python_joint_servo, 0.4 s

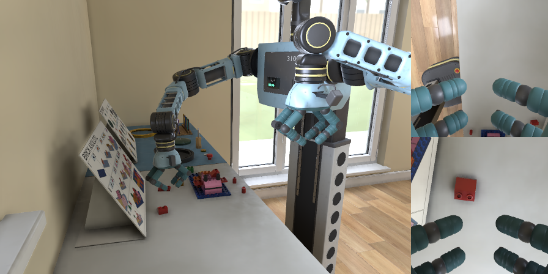R joints 75 21 -96 69 -96 70 53, 533 -83 85, -1 9 -100, -100 6 1, 28, tips 19 -22 109, 19 22 109, -19 22 109, -19 -22 109. L joints 63 71 -46 112 -92 110 18, 423 340 318, 0 1 -100, 94 -34 0, 22, tips 19 19 109, 19 -19 109, -19 -19 109, -19 19 109. Torso joints 711. Base. Camera 941 733 511, -54 -80 -27, -83 56 -1
right.servo_j([1.301, 0.371, -1.682, 1.211, -1.676, 1.226, 0.917])
right.gripper.move(0.028)
right.move_thumb(0.019, -0.022, 0.109)
right.move_index(0.019, 0.022, 0.109)
right.move_middle(-0.019, 0.022, 0.109)
right.move_ring(-0.019, -0.022, 0.109)
left.servo_j([1.098, 1.245, -0.807, 1.961, -1.600, 1.916, 0.308])
left.gripper.move(0.022)
left.move_thumb(0.019, 0.019, 0.109)
left.move_index(0.019, -0.019, 0.109)
left.move_middle(-0.019, -0.019, 0.109)
left.move_ring(-0.019, 0.019, 0.109)
torso.move(0.711)
base.move(0.000, 0.000, 0.000)

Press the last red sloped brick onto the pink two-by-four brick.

right.servo_j([1.267, 0.285, -1.677, 1.043, -1.680, 1.189, 0.908])
right.move_thumb(0.019, -0.022, 0.110)
left.servo_j([1.098, 1.246, -0.806, 1.961, -1.599, 1.915, 0.309])
